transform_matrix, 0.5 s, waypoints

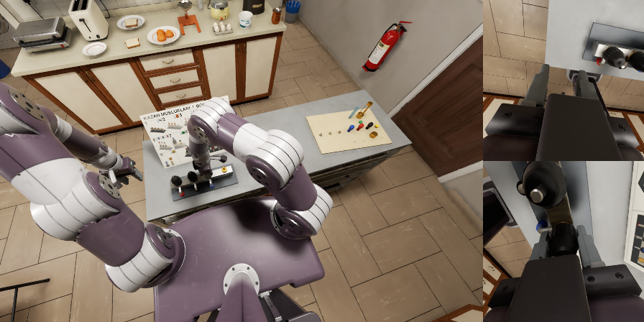R 386 45 923, 0 0 -100, 100 -5 0, 42. L 378 326 1050, 0 0 -100, 1 -100 0, 44. Base. Camera 4 -16 1714, 45 -13 -89, -27 -96 0
right matrix: 0.048 0.999 -0.001 0.386 0.999 -0.048 0.005 0.045 0.005 -0.001 -1.000 0.923; gripper: 0.042
left matrix: 1.000 0.006 0.000 0.378 0.006 -1.000 0.000 0.326 0.000 0.000 -1.000 1.050; gripper: 0.044
base: 0.000 0.000 0.000

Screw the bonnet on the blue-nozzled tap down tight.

right matrix: 0.792 0.611 -0.005 0.386 0.611 -0.792 0.004 0.046 -0.001 -0.007 -1.000 0.922; gripper: 0.040
left matrix: 1.000 0.006 0.000 0.377 0.006 -1.000 0.000 0.326 0.000 0.000 -1.000 1.050
